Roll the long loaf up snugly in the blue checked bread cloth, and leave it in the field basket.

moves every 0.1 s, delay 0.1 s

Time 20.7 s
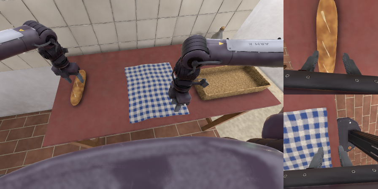C559 R538625309503598479512479403036e603539300 L398630353500600500600500505068e387536283

hold
hold
L500505499
L500511499
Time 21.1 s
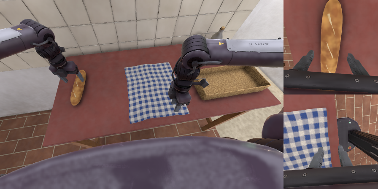C559 R538625309503598479512479403036e603539300 L396630354500600500600500508084e387537283

L500518498
L500524498500499500500e504511506
L500526498e507511508
L500525499
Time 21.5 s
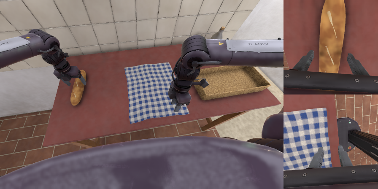C559 R538625309503598479512479403036e603539300 L396639354500600499600500509084e388541285

L500519499
L501512499
L501506499
L500501499501500500500
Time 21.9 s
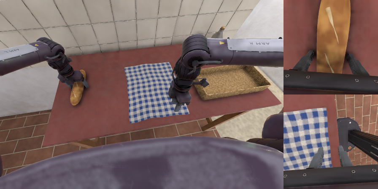C559 R538624309503598479512479403036e603539300 L396647354500600499600500509084e389544286

hold
hold
L501499499500500500497
hold
hold
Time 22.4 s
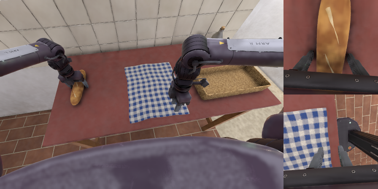C559 R538624309503598479512479403036e603539300 L396647354500600500600500509084e389544286

L500499498
L500499498500500500497
hold
L500499499500500500497
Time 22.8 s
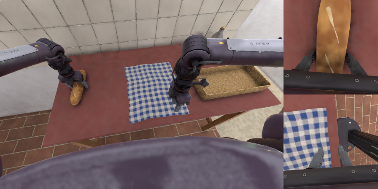C559 R538624309503598479512479403036e603539300 L396647354500600500600500509078e389544286

hold
L501499499500500500497
hold
L500499498500500500497
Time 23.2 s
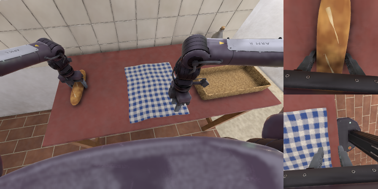C559 R538624309503598479512479403036e603539300 L396647354500600500600500509072e389544286

L500499498
L500499499500500500497
hold
L501499499500500500497
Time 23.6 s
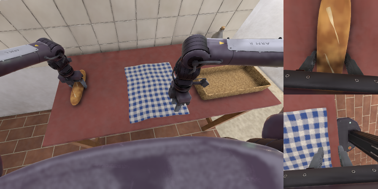C559 R538624309503598479512479403036e603539300 L396647354500600500600500509066e389544286

hold
L501499498501500500497
hold
hold
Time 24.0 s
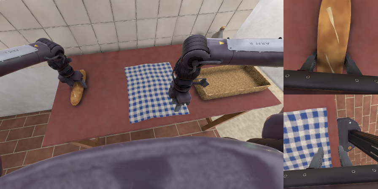C559 R538624309503598479512479403036e603539300 L396647354500600500600500509062e389544286

L500499499500500500497
hold
hold
L501499499500500500497
hold
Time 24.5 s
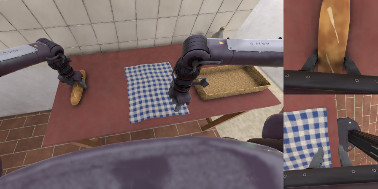C559 R538624309503598479512479403036e603539300 L396647354500600500600500509060e388544286

L501497499
L500493499
L500490499500500500497
L501490499
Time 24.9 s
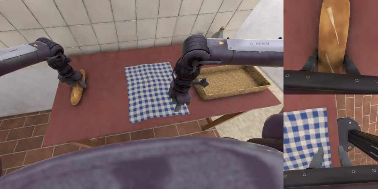C559 R538624309503598479512479403036e603539300 L396646354500600500600500509058e388544286

L501490499
L500492498
L500495498500500500497
hold
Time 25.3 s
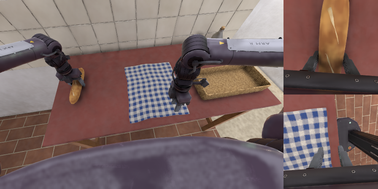C559 R538624309503598479512479403036e603539300 L396642354500600500600500509056e388542285

hold
hold
L504493498
L508487496
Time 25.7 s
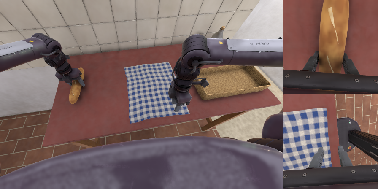C559 R538624309503598479512479403036e603539300 L396641353500600500600500509055e388542285

L514482494
L520480491500502501500
L529484488500510500500e502487500
L536490485500518500500e504491503
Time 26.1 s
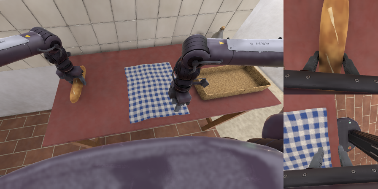C559 R538624309503598479512479403036e603539300 L404634351500600500600500505054e387539283

L542495484500522500500e505494504
L546498482500524500500
L547499482500525500500
L547499482499524500500
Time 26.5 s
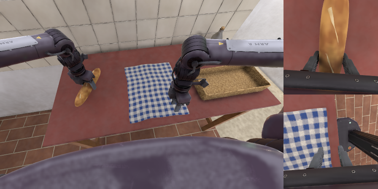C559 R538625309503598479512479403036e603539300 L423633344500600501596500471055e388535284

L547499481499524500500
L547499481500525500500e518495514
L546499481500524499500e521494515
L546499482500524499500
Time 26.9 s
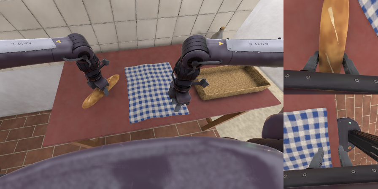C559 R538625309503598479512479403036e603539300 L444633336500600500578500437054e393534289

L547499482500524500500
L547500482500524500500
L547501481500525500500
L545503482500524500500e534499516
